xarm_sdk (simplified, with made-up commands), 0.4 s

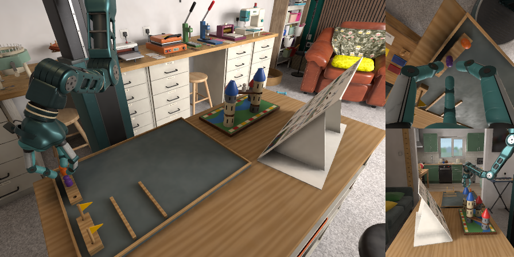R 311 -412 80, 0 1 -100, 14 99 1, 27, tips 0 -22 152, 19 11 152, -18 11 152. Base. Camera 829 -546 470, -47 68 -56, 83 56 -2
arm.set_servo_cartesian([311.5, -412.2, 80.1, 179.6, -0.1, 172.1])
arm.set_gripper_position(154)
arm.move_thumb(0.0, -21.6, 152.0)
arm.move_index(19.2, 11.1, 152.3)
arm.move_middle(-18.5, 10.7, 152.3)
base.move(0.0, 0.0, 0.0)

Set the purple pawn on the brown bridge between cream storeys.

arm.set_servo_cartesian([311.4, -412.3, 52.2, 179.5, -0.1, 172.1])
arm.set_gripper_position(153)
arm.move_index(19.2, 11.3, 152.2)
arm.move_middle(-18.5, 10.5, 152.2)
